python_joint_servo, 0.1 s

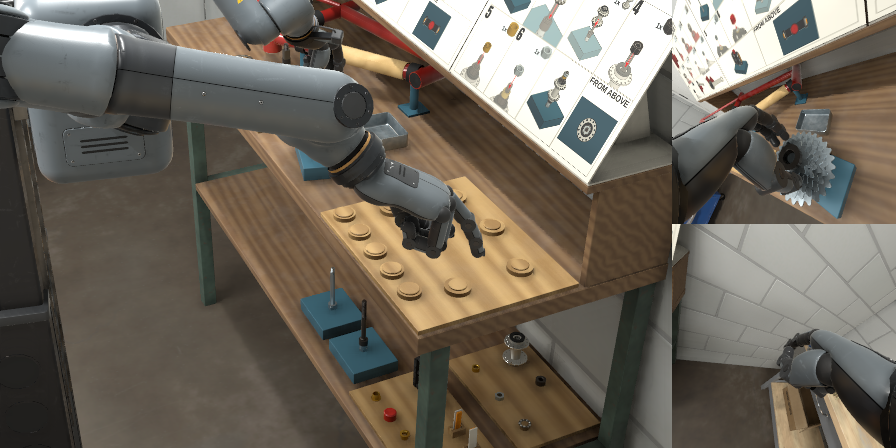R joints 64 147 -75 140 -96 36 -134, 378 -388 363, 9 -3 -100, 94 -34 9, 0, tips 35 77 95, 30 110 121, 6 40 65, -13 38 60. L joints 49 101 -93 129 27 -62 126, 445 429 164, 0 0 -100, -60 -80 0, 54, tips 17 -12 124, 27 -82 125, 6 -82 125, -13 -40 67. Torso joints 795. Base. Camera 53 -1368 1094, 19 81 -56, 97 -22 0
right.servo_j([1.119, 2.561, -1.307, 2.452, -1.681, 0.633, -2.341])
right.gripper.move(0.000)
right.move_thumb(0.035, 0.077, 0.095)
right.move_index(0.030, 0.110, 0.121)
right.move_middle(0.006, 0.040, 0.065)
right.move_ring(-0.013, 0.038, 0.060)
left.servo_j([0.854, 1.759, -1.627, 2.257, 0.467, -1.088, 2.195])
left.gripper.move(0.054)
left.move_thumb(0.017, -0.012, 0.124)
left.move_index(0.027, -0.082, 0.125)
left.move_middle(0.006, -0.082, 0.125)
left.move_ring(-0.013, -0.040, 0.067)
torso.move(0.795)
base.move(0.000, 0.000, 0.000)

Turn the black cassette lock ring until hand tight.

right.servo_j([1.119, 2.560, -1.307, 2.451, -1.681, 0.633, -2.340])
right.move_thumb(0.035, 0.077, 0.094)
right.move_index(0.029, 0.110, 0.120)
left.servo_j([0.883, 1.669, -1.581, 2.232, 0.638, -1.304, 2.359])
left.gripper.move(0.051)
left.move_thumb(0.017, -0.015, 0.124)
left.move_index(0.027, -0.081, 0.125)
left.move_middle(0.006, -0.081, 0.125)
